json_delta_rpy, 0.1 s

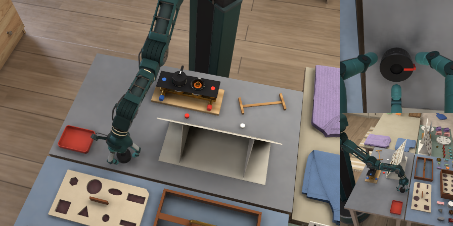R 612 307 34, 0 0 -100, -97 -25 0, 68, tips 0 -42 152, 37 21 152, -37 21 152. Base. Camera 807 928 1321, -30 -43 -85, -79 61 -3

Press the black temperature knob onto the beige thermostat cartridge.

{"arm": {"position": {"x": 0.1, "y": 0.0, "z": -2.6}}}
